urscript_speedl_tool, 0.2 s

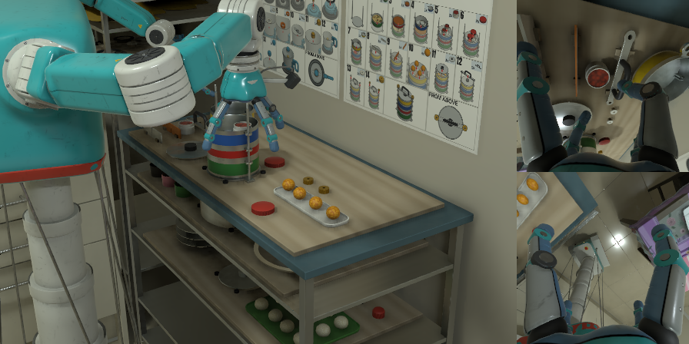R -34 461 1247, 0 100 0, -78 0 -63, 126, tips 0 -83 117, 83 0 117, 0 83 117, -83 0 117. L -227 649 2040, 26 97 -1, 8 -1 100, 58, tips 0 36 123, 96 0 108, 0 -35 123, -90 0 114. Base. Camera 750, -1 39 92, 100 2 0

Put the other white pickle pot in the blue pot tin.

speedl(in_tool([0.000, 0.000, 0.000, 0.00, 0.00, 0.00]), a=5) # right
rq_move(0) # right
set_thumb([0.000, 0.000, 0.000]) # right
set_index([0.000, 0.000, 0.000]) # right
set_middle([0.000, 0.000, 0.000]) # right
set_ring([0.000, 0.000, 0.000]) # right
speedl(in_tool([0.018, 0.009, 0.043, -0.03, 0.00, -0.11]), a=5) # left
rq_move(138) # left
set_thumb([0.000, 0.000, 0.000]) # left
set_index([0.000, 0.000, 0.000]) # left
set_middle([0.000, 0.000, 0.000]) # left
set_ring([0.000, 0.000, 0.000]) # left
set_base([0.000, 0.000, 0.00])
